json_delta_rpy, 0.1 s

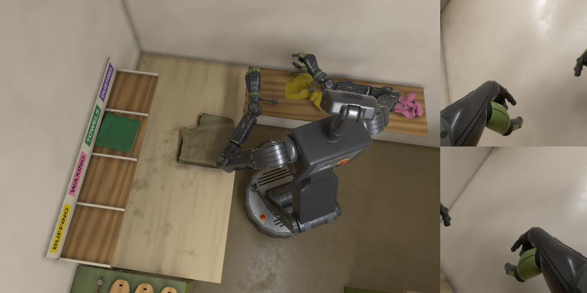R 543 -141 1051, 78 40 -49, 53 0 85, 15, tips 15 26 124, 15 69 126, 6 44 74, -10 40 66, -22 39 59. L 545 69 1045, 77 -41 -49, -53 1 -85, 15, tips 15 -25 124, 15 -68 125, 6 -43 74, -10 -41 66, -21 -39 60. Base. Camera -289 585 2457, 34 -13 -93, -34 -94 1

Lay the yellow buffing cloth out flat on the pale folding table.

{"base": {"forward": -7.3, "left": -4.8, "turn_left": -2.7}}
